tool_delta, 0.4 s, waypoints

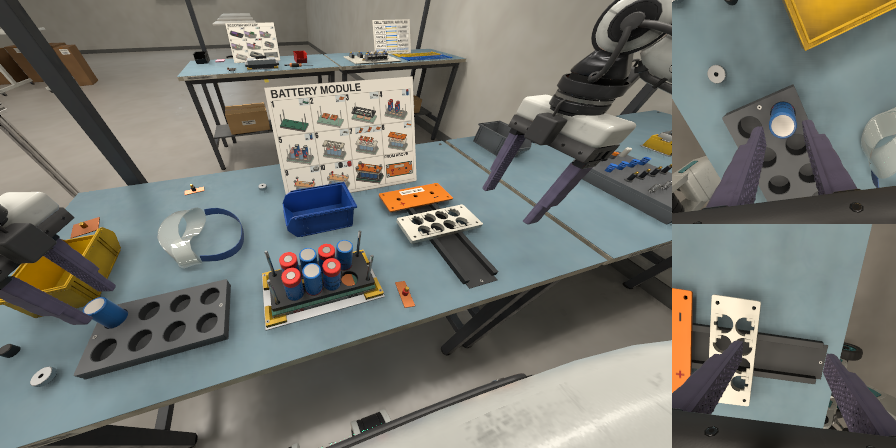R 339 276 340, 0 100 0, 28 0 -96, 92. L -385 334 161, 0 100 0, -2 0 100, 42. Base. Camera 426, 0 71 70, 100 0 0

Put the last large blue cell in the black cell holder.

R500500500 L501498523 B500500500
